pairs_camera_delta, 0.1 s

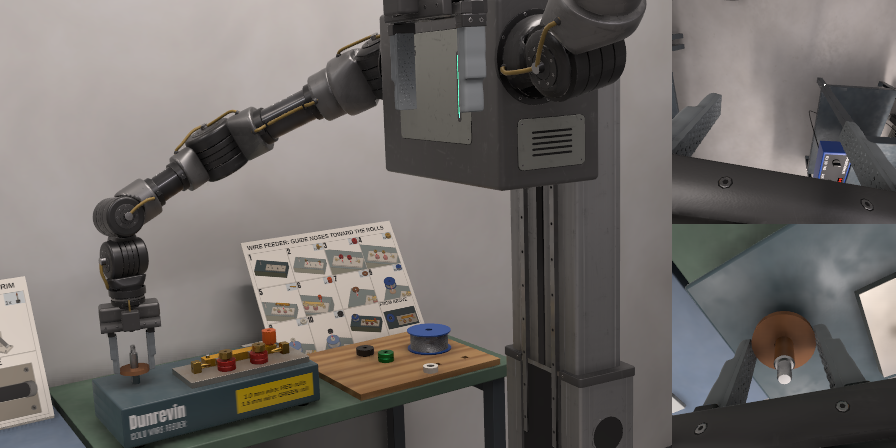R -386 268 1725, 5 99 16, 96 -10 27, 55. L 95 -119 851, 5 98 17, 41 13 -90, 110. Base. Camera 1417, -5 -98 -17

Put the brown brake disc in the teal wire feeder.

R: position x=+2 y=+18 z=+2 rotation rx=+0.1 ry=+0.0 rz=+0.2 grip=-10 | L: position x=+0 y=+0 z=+0 | base forward=+0 left=+0 turn_left=+0.0
